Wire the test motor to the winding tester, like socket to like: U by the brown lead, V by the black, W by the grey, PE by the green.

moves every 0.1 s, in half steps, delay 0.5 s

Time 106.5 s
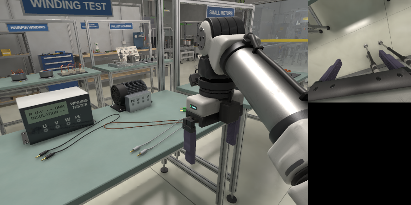C520 R531562336500600500586500551110e550544258

hold
R500494500
R500482500e500482500
R500464500e500464500
R500450500e500452500
R500450500e500452500
R500454500e500456500
R500458500e500460500
R500466500e500466500
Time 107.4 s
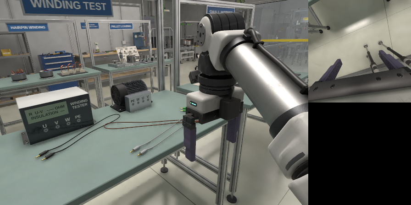C520 R531559336500600500586500551110e550542258

R500472500e500470500
R500484500e500480498
hold
hold
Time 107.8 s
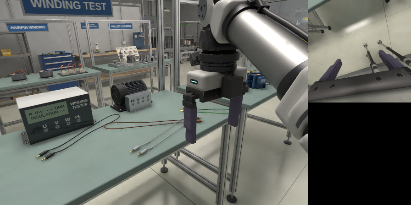C520 R531549336500600500586500551110e550532258

hold
hold
hold
B505500502
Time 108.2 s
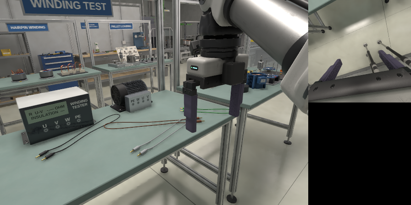C520 R531544336500600500586499551110e550526258

B515501505
B529502509
B541503513
B552504517
B559504520
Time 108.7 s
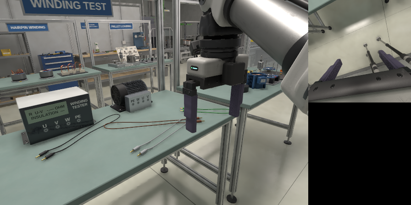C520 R531544336500600500586500551110e550526258

B564505522
B566505522
B565505522
B562505520
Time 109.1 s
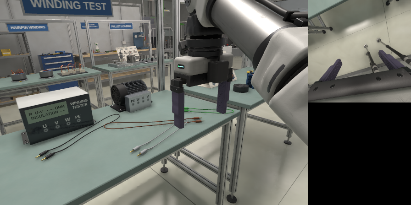C520 R524544341500600500585500553110e545526265

B555504519
B547503516
B536503512
B523502507
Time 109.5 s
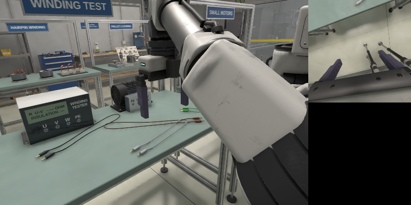C520 R505544356500600500581500558110e531526280

B510501503
hold
hold
hold
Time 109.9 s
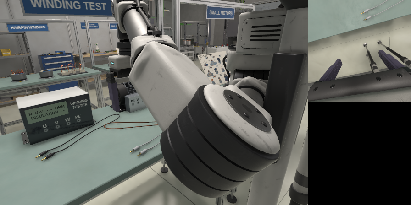C520 R487544368501600500578499563110e517526294

hold
hold
hold
R478514510502486502460e511472498
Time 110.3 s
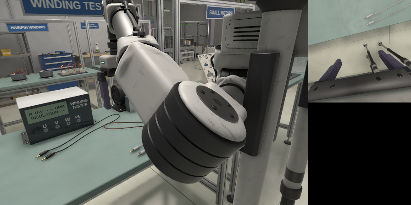C520 R482544371500600500577500564110e513526297

R451528521505470505460e519448498
R425540530507456507460e518426503
R410548535508448510460e499434516
R401554536508444514460e477462524
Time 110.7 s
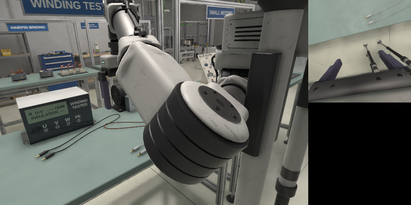C520 R483544371500600500577500564110e513526297

R401554538507444516460e456496528
R399552538507442516460e443518534
R399552538505442515460e439516539
R401554538503442515468e438512547
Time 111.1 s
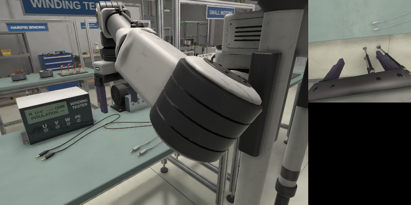C520 R474549374497600503564500577087e515517297

R401554536503442517500e439506553
R401554536501442516500
R401554536499442516500
R401554536497442516500
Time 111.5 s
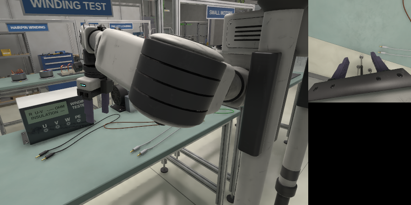C520 R453560382487599504529500596057e507513304

R402554534495442515500e437516586
R404552532495442515500e439518594
R406552533493444513500e441528603
R408554535494446511500e443538615
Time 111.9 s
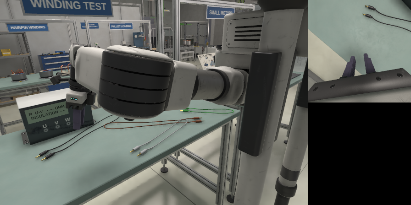C520 R433571388477597497488500599025e494515315

R409556539492448511500e451544625
R412556544494452509500e459548637
R418554545495458505500
R435546540497468504500
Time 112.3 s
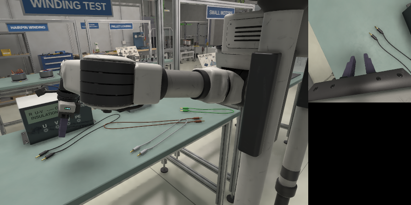C520 R413582395472594483449501586025e480519332

R455536534500480502500
R476520520500490502500
hold
hold
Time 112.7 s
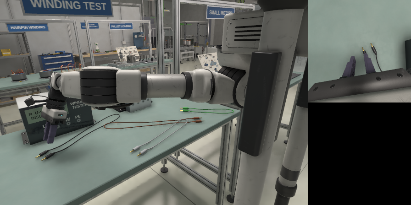C520 R394594402476591468421501561025e470528358

hold
R496516497
R493530493502498502500
R493538493
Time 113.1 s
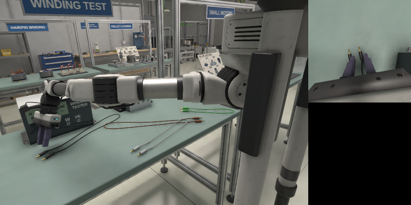C520 R384601409481591463412501547025e469536380

R497534495
R498526500
R500518500
hold
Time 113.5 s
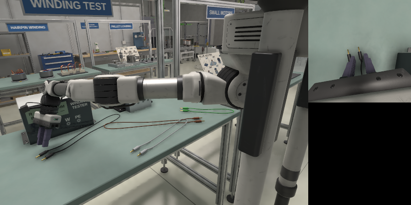C520 R383602409480591463412500547025e469537381

hold
hold
R500500500500500500475
hold
